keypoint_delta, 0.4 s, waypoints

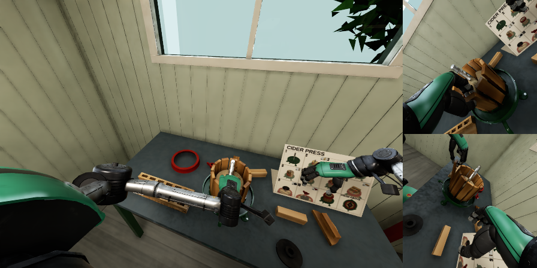R 466 498 324, 0 100 0, -86 0 51, 65, tips 15 6 124, 21 87 126, 4 87 126, -13 87 122, -27 89 109. L 113 516 308, -4 97 25, -35 22 -91, 9, tips 15 -34 124, 24 -57 125, 5 -57 125, -10 -43 56, -22 -41 51. Base. Camera 770, 0 58 81, 100 0 0

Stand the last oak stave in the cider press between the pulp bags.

R500500500496500502504500498t500500500m500500500r500501500l500500500 L500510500504498507498502492t502480493i498510496m500510496r500500500l501500500 B500500500
